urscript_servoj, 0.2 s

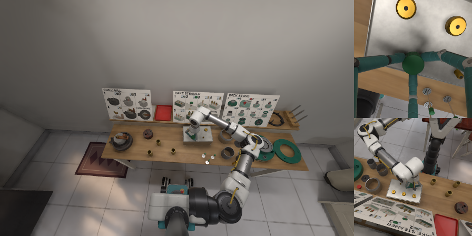R joints 82 40 -83 100 -98 94 -22, 491 -119 120, -1 -4 -100, -15 -99 4, 29, tips 0 -20 198, 18 10 199, -18 11 198. Torso joints 366. Base. Camera 73 -2 1078, 54 3 -84, 5 -100 0
servoj([1.4319, 0.7046, -1.4504, 1.7475, -1.7087, 1.6456, -0.3862])
rq_move(213)
set_thumb([0.000, -0.020, 0.198])
set_index([0.018, 0.010, 0.199])
set_middle([-0.018, 0.011, 0.198])
set_torso([0.366])
set_base([0.000, 0.000, 0.0000])

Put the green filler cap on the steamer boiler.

servoj([1.4228, 0.7023, -1.4417, 1.7410, -1.7087, 1.6572, -0.1646])
rq_move(235)
set_thumb([-0.001, 0.002, 0.191])
set_index([-0.018, -0.005, 0.183])
set_middle([0.019, -0.011, 0.178])
set_base([0.000, 0.000, 0.0002])
